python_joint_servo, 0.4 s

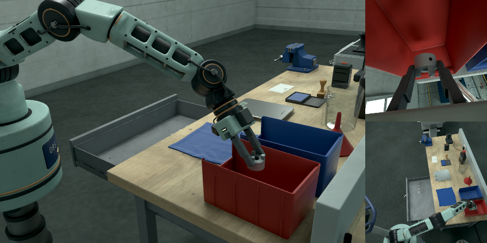R joints 37 61 22 63 -64 32 -116, 760 -423 275, 42 -48 -77, 75 67 0, 38. Torso joints 230. Camera 529 -1110 701, 8 91 -41, 99 -10 -4
arm.servo_j([0.647, 1.067, 0.379, 1.102, -1.114, 0.563, -2.022])
arm.gripper.move(0.038)
torso.move(0.230)

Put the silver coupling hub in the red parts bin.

arm.servo_j([0.613, 1.217, 0.316, 1.004, -1.156, 0.481, -1.971])
arm.gripper.move(0.028)
